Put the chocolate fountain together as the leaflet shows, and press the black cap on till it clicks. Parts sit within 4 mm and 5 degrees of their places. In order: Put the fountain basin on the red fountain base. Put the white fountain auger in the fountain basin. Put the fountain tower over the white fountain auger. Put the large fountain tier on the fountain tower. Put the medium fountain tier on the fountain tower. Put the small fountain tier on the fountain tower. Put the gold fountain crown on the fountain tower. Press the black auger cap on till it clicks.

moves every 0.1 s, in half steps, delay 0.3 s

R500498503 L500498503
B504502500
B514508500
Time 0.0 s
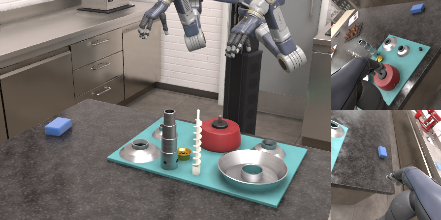C523 R489617736500600500421500438096t515488623i521606624m504606625r487607622l472604602e535633776 L570620677500600500579500562096t515512623i521394624m504394625r487393622l472396602e629634700

B527517500
B538524500
B545527500
B547528500
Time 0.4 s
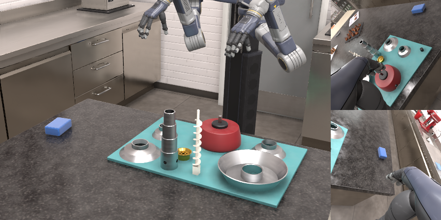C523 R487616731500600500421500438096t515488623i521606624m504606625r487607622l472604602e532633769 L568618672500600500579500562096t515512623i521394624m504394625r487393622l472396602e627634694

R499500504 B544527500
B536523500
B525516500
B513508500
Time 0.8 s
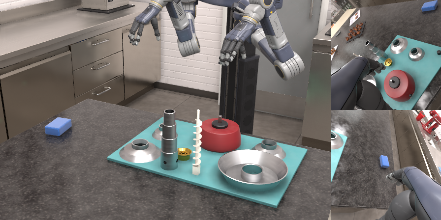C523 R478618706500600501421501438096t515488623i521606624m504606625r487607622l472604602e524633748 L559620647500600501579499562096t515512623i521394624m504394625r487393622l472396602e619634672

hold
hold
hold
hold
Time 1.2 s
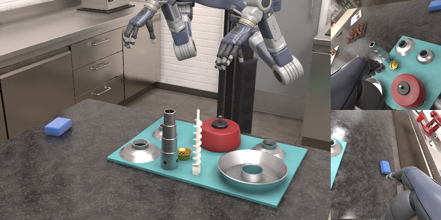C523 R475617699500600501421500438096t515488623i521606624m504606625r487607622l472604602e522633740 L556620640500600501579500562096t515512623i521394624m504394625r487393622l472396602e616634664

hold
hold
hold
hold
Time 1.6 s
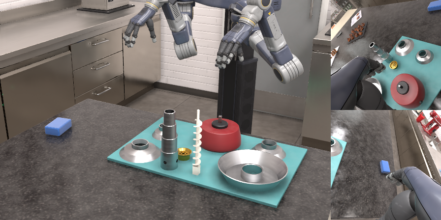C523 R476617700500600500421500438096t515488623i521606624m504606625r487607622l472604602e522633740 L557619641500600500579500562096t515512623i521394624m504394625r487393622l472396602e616634665

hold
R493498515496504499500 L497508478500494500500e518494506
R486496525494508498500e511496499 L494522445500486500500e534484511
R479494537491514495500e521492499 L498534423500480500500e543478516
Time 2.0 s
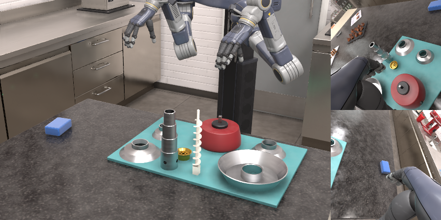C523 R476617700500600500421500438096t515488623i521606624m504606625r487607622l472604602e522633740 L557619641500600500579500562096t515512623i521394624m504394625r487393622l472396602e616634665

R475492546488518496500e521490499 L503542411500476500500e530484513
R473494552486520495500e518490499 L506548406497472500500e508500506
R474494551486520495500e518488496 L507552409497470500500e493514500
R472494549486520495500e518484496 L507556409497470500500e485518496
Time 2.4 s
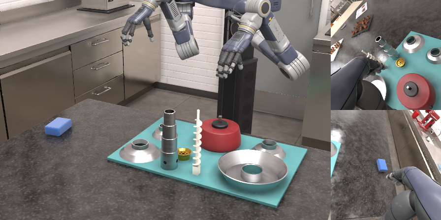C523 R471616707502600493416498446096t515488623i521606624m504606625r487607622l472604602e525632740 L556626625500600501570499572096t515512623i521394624m504394625r487393622l472396602e623630667

R472494549488520496500e518482496 L509558409497468500500e475524493
R473494548488520496500e518480496 L511558410497468500500
R476496547486520495500e515478497 L511562410500468500500
R476494547485520496500e515472497 L513564414498468499500
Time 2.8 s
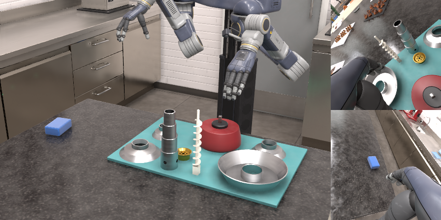C523 R466615715505598483409497458096t515488623i521606624m504606625r487607622l472604602e528630739 L557637607500600501554499584096t515512623i521394624m504394625r487393622l472396602e621632667

R475492546485520496500e514468495 L515568418497468500500
R473492548486520495500e509464495 L518572423497470500500
R472494549486520495500e509462495 L522574426497470500500
R472496549488520496500e506464495 L522574429497470500500
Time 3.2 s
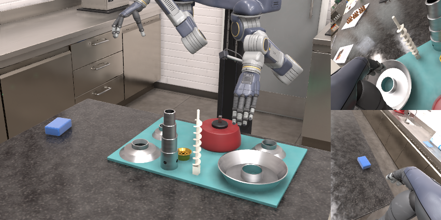C523 R460614726505595471403497475096t515488623i521606624m504606625r487607622l472604602e532622738 L560653585500600501530499595096t515512623i521394624m504394625r487393622l472396602e614635664

R476496547488518496500e495470496 L523574434498472499500
R480494540490514497500e490476497 L519564449498478499500
R484494531494510498500e494478498 L514548465496486499500
R491498518498506499500e498488499 L508528483497492500500
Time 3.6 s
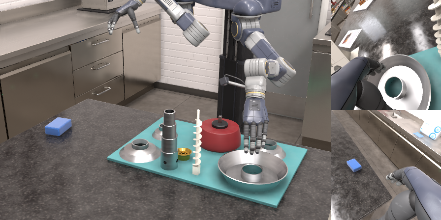C523 R454613735504592461401499489096t515488623i521606624m504606625r487607622l472604602e532614737 L565669569500600501509499600096t515512623i521394624m504394625r487393622l472396602e606636661

R498498509 L505508496
hold
L500496503498500499500
L499498504
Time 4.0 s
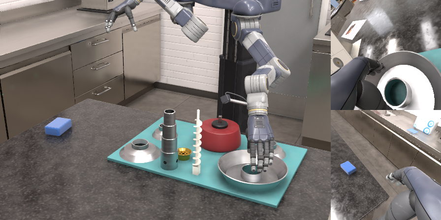C523 R452612739503591458400500494096t515488623i521606624m504606625r487607622l472604602e531611737 L567676564500600500502500600096t515512623i521394624m504394625r487393622l472396602e603636660

hold
R499500504
R500500507
hold
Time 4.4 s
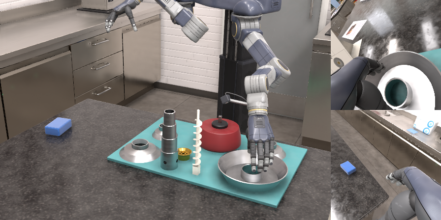C523 R452612739503591458400500494096t515488623i521606624m504606625r487607622l472604602e531611737 L567676564500600500502500600096t515512623i521394624m504394625r487393622l472396602e603636660

hold
R500498503
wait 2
Li501500500r500508501l500501501
Li502500500m501500500r500538496l502520507
Li502500500m502500500r502563471l505552498
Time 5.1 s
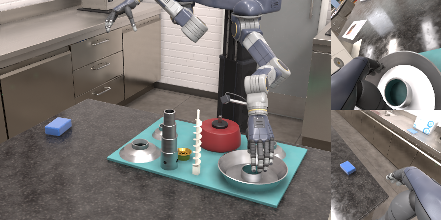C523 R451612739503591458400500494096t515488623i521606624m504606625r487607622l472604602e531611736 L567676564500600500502500600096t515512623i521394624m504394625r487393622l472396602e603636660

Lr502552450l507562471
Lr502525452l505540452
Lr501504474l502512464
Ll500499483
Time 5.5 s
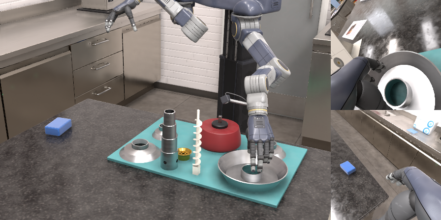C523 R451612739503591458400500494096t515488623i521606624m504606625r487607622l472604602e531611736 L567676564500600500502500600096t515512623i523394624m506394625r489456593l477449599e603636660

hold
L500510503t500495501i500506501m500505500r500500499l500500497
L499530502
L497544500t500492501i501507501m500511500
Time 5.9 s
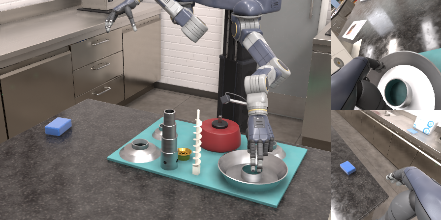C523 R451612739503591458400500494096t515488623i521606624m504606625r487607622l472604602e531611736 L567676564500600500502500600096t515512623i523394624m506394625r490460567l478461561e603636660

L500546500t500493500i501505500m500505500
L503534502t500487500i500512500m500511500
L504518505t500488500i500511500m500512500
L502504504t500488500i500511500m500512500
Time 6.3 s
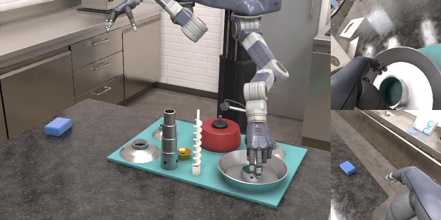C523 R451612739503591458400500494096t515488623i521606624m504606625r487607622l472604602e531611736 L567685563500600500502500600085t515503624i524403626m506403625r490460566l478461560e601639661

Lt500499500i500504500m500505500
Lt500499500i500499500m501500500
L500498503t500484500i499506500m500507499r500499498l501499499
Lt501468496i499514499m500514497r500500497l501500497
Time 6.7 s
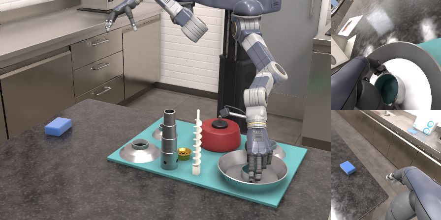C523 R451612739503591458400500494096t515488623i521606624m504606625r487607622l472604602e531611736 L567687563500600500502500600066t515495624i524414626m506414625r490460566l478461560e601640662

Lt503458492i499520498m500519496r500500497l501500497
Lm500519496r500500497l501500497
L502496504t503460491i498520498m500520496r500500497l501499497
Lt502462492i498519498r500500497
Lt502465493i498518498m499518496r500500497l500500498
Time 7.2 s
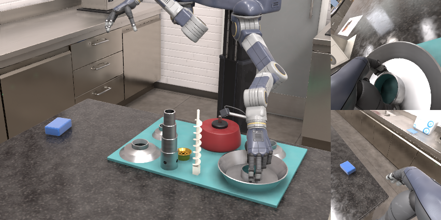C523 R451612739503591458400500494096t515488623i521606624m504606625r487607622l472604602e531611736 L567687564500600500502500600062t515492625i524415626m506415625r490460563l479461557e601640662

Lt501469494i498516498m499516497r500499497l500500498
Lt501473496i498513499m500514498l500500498
L501492506t501477497i499511499m500512498r500499498l500499498
L500474507t501479498i499510500m500510499r500499498
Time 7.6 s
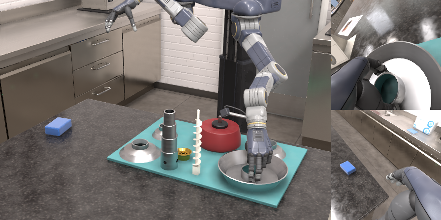C523 R451612739503591458400500494096t515488623i521606624m504606625r487607622l472604602e531611736 L567687564500600500502500600062t516492625i524415626m506414625r490460559l479460553e601640662

L498450509t501481498l500499499
L492426524i499509499r499499499l500499499
L484412543t501477498i499512499m500513498r499499499
L477412560t501472496i499515499m500515497r499498499e526488505
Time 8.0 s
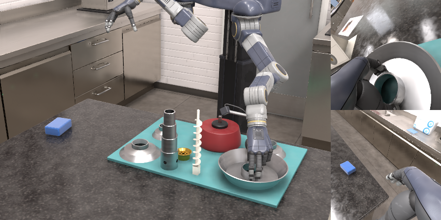C523 R451612739503591458400500494096t515488623i521606624m504606625r487607622l472604602e531611736 L567685564500600500502500600062t516492624i524415626m506414625r490459557l479459552e601640662

L472420572t501471496m500515497e524490505
L469434582t501469495m500516497e520500507
L467446588t501470495m500515497e515506507
L468456594e511510509
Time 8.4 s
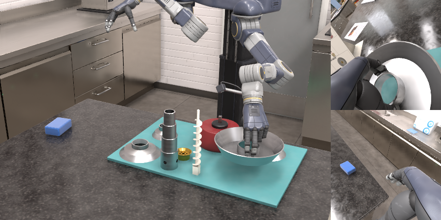C523 R451612739503591458400500494096t515488623i521606624m504606625r487607622l472604602e531611736 L563667574500600499502501600062t515492624i524415626m506415625r490457556l478458551e607638663

L470464598e510512510
L471474604t502472496e507514510
L472484605e504518511
L472494605t501474497i498513499m500514498e499522512
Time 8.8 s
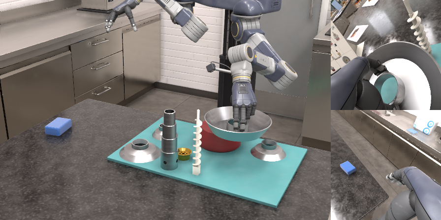C523 R451612739503591458400500494096t515488623i521606624m504606625r487607622l472604602e531611736 L557657592500600499502501600062t515492624i524415626m506414625r489457556l478458551e611640665

L472504602t501475497m500513498e495524514
L478510584i499512499e493522512
L485510562e495518509
L493506535e496510505
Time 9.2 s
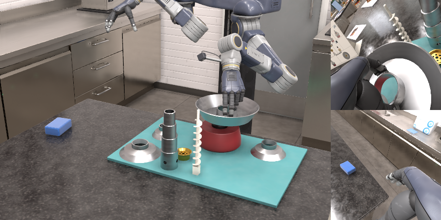C523 R451612739503591458400500494096t515488623i521606624m504606625r487607622l472604602e531611736 L551655614500600499502501600062t515492625i524415626m506414626r489457556l478458551e612644668

L497500513e497502500
L499498504e498498496
hold
hold
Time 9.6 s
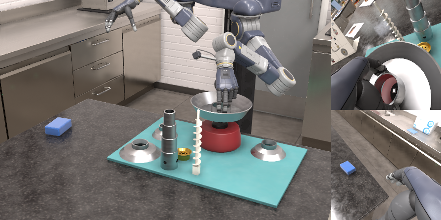C523 R451612739503591458400500494096t515488623i521606624m504606625r487607622l472604602e531611737 L548657625500600499502501600062t515492625i524415626m506415626r489457556l478458551e612648671

L500518503501500498500
L500540500501500496500
L500544500
L500536503
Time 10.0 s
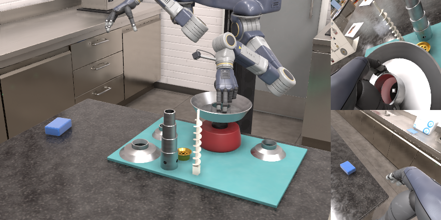C523 R451612739503591458400500494096t515488623i521606624m504606625r487607622l472604602e531611736 L548659625501600500502500600062t515492625i524415626m506415626r489457556l478458551e612649671

L499528504t501474496i498513499
L499518504
L499508504
hold
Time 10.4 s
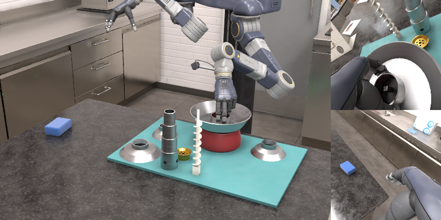C523 R451612739503591458400500494096t515488623i521606624m504606625r487607622l472604602e531611736 L548668625502600500502500600062t515492624i524415626m506414626r489457556l478458551e612654675

hold
L502498504t501480498i499509499m500510498
Lt500493500i500503500m500504500
Lt500501500i500499500m500499500
Lt500502500i500498500m500498500
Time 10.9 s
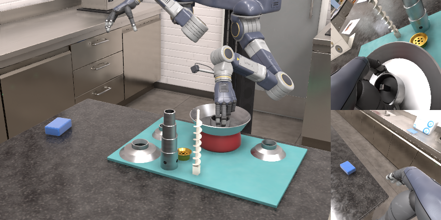C523 R451612739503591458400500494096t515488623i521606624m504606625r487607622l472604602e531611736 L548670625502600500502500600062t515492624i524415626m506414626r489457556l478458551e612655676

Lt500503500i500497500m500497500
Lt500504500i500496500m500496500
Lt500504500i500496500m500496500r500502503l500501504
Lt500502500i500498500m500499500r500501503l500501503
L499494502t500504500i500496500m501497500r500502506l501502505e502490494
L501474498t500506500i499494500m501495500l500500503
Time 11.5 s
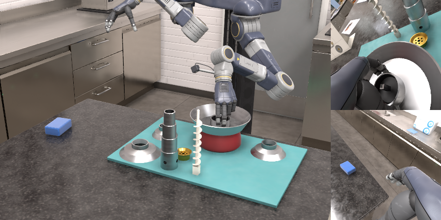C523 R451612739503591458400500494096t515488623i521606624m504606625r487607622l472604602e531611736 L548670625502600500502500600071t516497624i524410625m506410626r490457556l478458551e612655676

L503450490500502500500r500500502l500500503
L499430469500508500500t500502500r500500502l500500502
L497418445500514500500t500495500i500504500m500504500r500501504l501501503
L492416431500516500500t500488500i500511500m500511500e488432453
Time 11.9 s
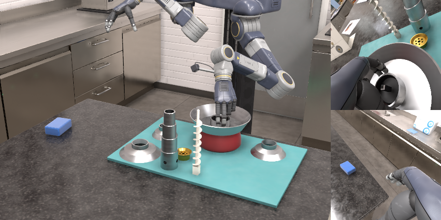C523 R451612739503591458400500494096t515488623i521606624m504606625r487607622l472604602e531611737 L548666624502600500503500600082t515502624i524404626m506405626r490459562l478460556e612651673

L486422426499518502500t499488500i500511500m500511500e483430457
L480426424499518502500t499489500i500511500m500511500
L474428422499518502500t500495500i500501500m500502499
L468436423499518502500t501483498i500507499m500508498r500499498l500500498
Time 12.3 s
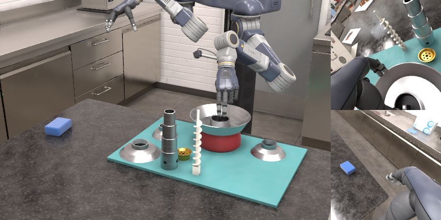C523 R451612739503591458400500494096t515488623i521606624m504606625r487607622l472604602e531611737 L547651613502600501511499599074t516498625i523409626m507409626r490460565l479461559e610641666

L464446425499518502500t500499500i500501500m500502500r501500500l501500500
L461456430498516503500t501487498i500509499m500509499r500500499l500500499
L459464436496514502500t500506501i500500501m500499501r500500501l500500501
L458476443497512500500i500499500
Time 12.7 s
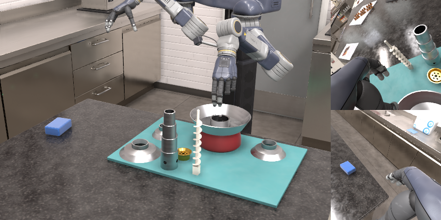C523 R451612739502591458400500494096t515488623i521606624m504606625r487607622l472604602e531611737 L540635593502600501526499596047t515481624i523419625m507420624r490460565l479461558e599624656

L457488447497510500500m500496501e440456492
L458504453497510500500e442464496
L464516458497510500500e446472499
L475532471497508500500
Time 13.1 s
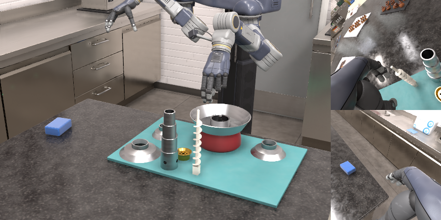C523 R451612739502591458400500494096t515488623i521606624m504606625r487607622l472604602e531611737 L532629581501600501536499593047t515484624i523421626m507421625r490460566l479461559e590615653

L486540482497506500500
L496530495
L502510501
hold
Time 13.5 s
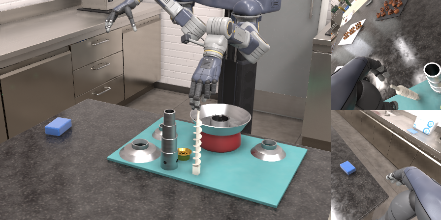C523 R451612739503591458400500494096t515488623i521606624m504606625r487607622l472604602e531611737 L524633571500600500543500590051t515486625i523420625m507420625r490460566l479461559e578610653

L501498506500500500500
hold
L499502504t500499500i500501500m500501500
L499520502
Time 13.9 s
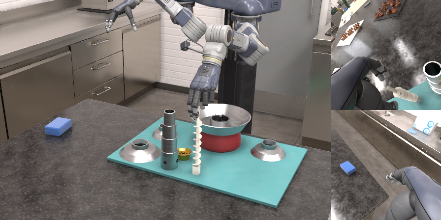C523 R452612739502591458400500494096t515488623i521606624m504606625r487607622l472604602e531611736 L524636570500600500544500590051t515486625i523420625m507420625r490460566l479461559e578611653

L498540499t500494500i500504500m500504500
L499546502i500505500m500505500
L500542503t500492500i500508500m500509500
L502526504t500488500i500512500m500512500
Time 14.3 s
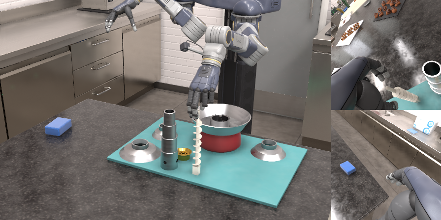C523 R451612739503591458400500494096t515488623i521606624m504606625r487607622l472604602e531611736 L523638570500600500544500590050t515486625i523420625m507421625r490460566l479461559e578612653

L504512505t500488500i500512500m500512500
L502502504t500496499i500502500m500503499
Lt501484495i499507498m499508497r500500498l500500499
Lt503471489i498513496m499513494r500500497l501500497
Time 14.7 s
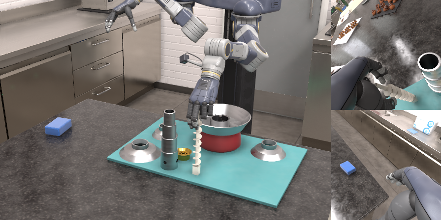C523 R451612739503591458400500494096t515488623i521606624m504606625r487607622l472604602e531611737 L523647569500600500544500590032t515477625i523429625m507430626r490460566l479461559e579618654

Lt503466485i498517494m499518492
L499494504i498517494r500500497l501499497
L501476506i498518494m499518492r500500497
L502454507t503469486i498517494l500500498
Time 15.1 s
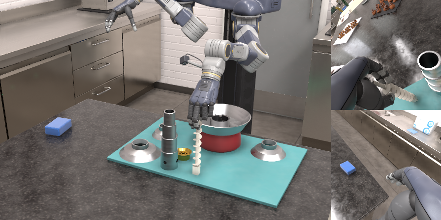C523 R451612739503591458400500494096t515488623i521606624m504606625r487607622l472604602e531611736 L523647569500600500544500590019t516469624i523435625m506435625r490460564l479461557e579618654

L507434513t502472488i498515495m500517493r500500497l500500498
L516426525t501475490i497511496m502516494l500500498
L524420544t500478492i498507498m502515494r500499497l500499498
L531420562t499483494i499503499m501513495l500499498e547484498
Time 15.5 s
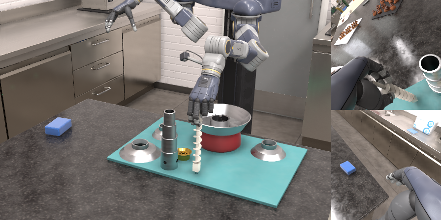C523 R451612739503591458400500494096t515488623i521606624m504606625r487607622l472604602e531611736 L523641570500600500544500590016t517468623i524439624m504435625r490460561l479460555e579614653

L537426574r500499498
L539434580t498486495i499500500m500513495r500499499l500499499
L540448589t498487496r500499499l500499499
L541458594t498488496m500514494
